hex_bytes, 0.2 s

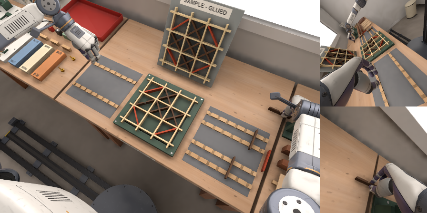R 459 722 318, 0 100 0, 62 0 78, 0, tips 15 38 124, 16 54 126, 7 44 66, -9 40 59, -20 38 54. L -316 602 529, 0 100 0, -86 0 50, 17, tips 15 -31 124, 24 -62 125, 6 -62 125, -10 -40 66, -21 -39 59. Camera 740, -5 89 45, 100 5 0

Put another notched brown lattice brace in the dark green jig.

8008007E7800800800FFF800800800800800800800800800800800800800800800800800800800800800D44800800800800800800800800800800800800800800800
